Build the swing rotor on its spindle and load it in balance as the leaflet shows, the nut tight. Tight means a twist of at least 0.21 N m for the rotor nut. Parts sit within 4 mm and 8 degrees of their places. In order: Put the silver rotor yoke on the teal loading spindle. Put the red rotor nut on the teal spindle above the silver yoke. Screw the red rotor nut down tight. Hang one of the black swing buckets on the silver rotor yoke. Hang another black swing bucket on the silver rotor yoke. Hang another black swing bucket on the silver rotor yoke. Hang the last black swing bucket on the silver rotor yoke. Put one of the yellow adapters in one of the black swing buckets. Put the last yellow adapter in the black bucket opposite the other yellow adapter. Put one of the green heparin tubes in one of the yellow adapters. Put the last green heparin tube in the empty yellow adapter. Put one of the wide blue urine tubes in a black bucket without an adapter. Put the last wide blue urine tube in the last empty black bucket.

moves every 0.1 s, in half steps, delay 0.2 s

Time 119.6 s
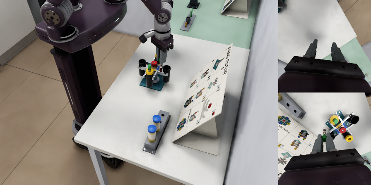C547 R519677474500600499445501583015e468572478 L528687561500600500477500597047e506564561

R497494616
R498514595
R499524558
R498524526
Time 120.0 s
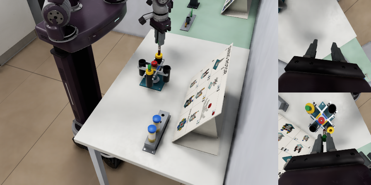C547 R519676499500600499445501583015e468572491 L528687561500600500477500597047e506564561

R498516509
hold
hold
hold
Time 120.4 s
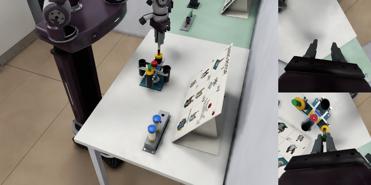C547 R519679503500600500445500583015e469574493 L528687561500600500477500597047e506563561

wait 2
R499502501
R500506503499500499500
R500508500
R499512499
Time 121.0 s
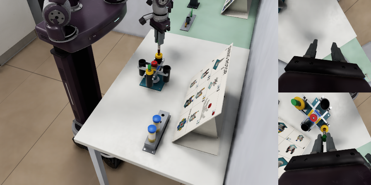C547 R519680503500600500445500583015e470575493 L528687561500600500477500597047e506563561

R497516500
R497522500
R497528500
R497530500
